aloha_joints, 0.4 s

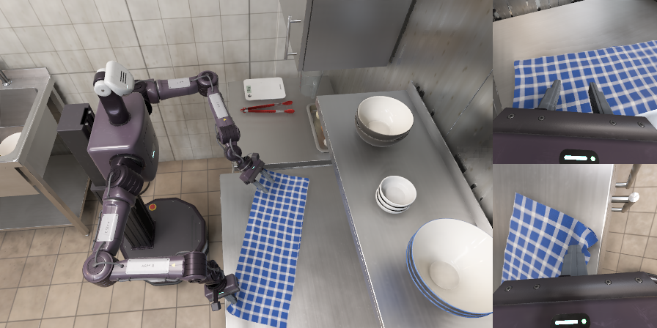R joints 116 102 -112 101 -73 -16 -12, 423 -585 903, 36 -21 -91, -93 -17 -32, 0. L joints 89 13 -97 91 -37 -35 -63, 597 -147 948, 67 -45 -59, -57 -82 -1, 46. Torso joints 670. Camera 463 -914 2172, 3 59 -81, 100 -8 -2
[1.552, 0.231, -1.695, 1.593, -0.646, -0.615, -1.095, 0.42, 2.028, 1.781, -1.954, 1.755, -1.268, -0.280, -0.211, 0.00, 0.670]

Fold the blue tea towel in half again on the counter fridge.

[1.475, -0.017, -1.751, 1.508, -0.576, -0.843, -1.020, 0.42, 2.083, 1.803, -2.017, 1.722, -1.247, -0.287, -0.266, 0.00, 0.670]
